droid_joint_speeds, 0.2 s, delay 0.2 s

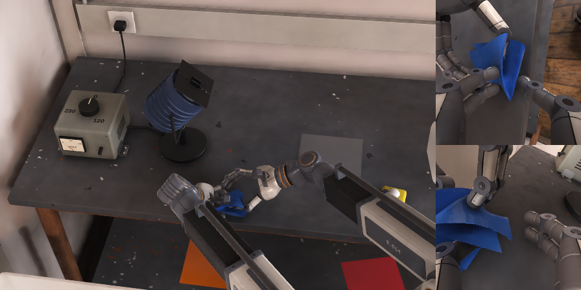R joints 6 72 126 71 -56 -26, 699 -47 22, 53 73 -43, 84 -42 34, 40, tips 0 -29 145, 12 28 146, -12 28 146. L joints -3 85 170 35 -78 -50, 662 6 38, 10 -57 -82, -66 58 -48, 21, tips 0 19 145, 12 -19 146, -12 -19 146. Torso joints 664. Camera -282 581 1453, 59 -36 -73, -57 -82 -6

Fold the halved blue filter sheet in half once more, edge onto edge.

[0.00, 0.00, 0.000, 0.00, 0.00, 0.00, 0.66, 0.000, 0.000, 0.000, 0.000, 0.000, 0.000, 0.000, 0.000, 0.000, 0.04, -0.07, -0.052, 0.21, 0.23, -0.27, 0.86, 0.000, 0.000, 0.000, 0.000, 0.000, 0.000, 0.000, 0.006, 0.000, 0.000]
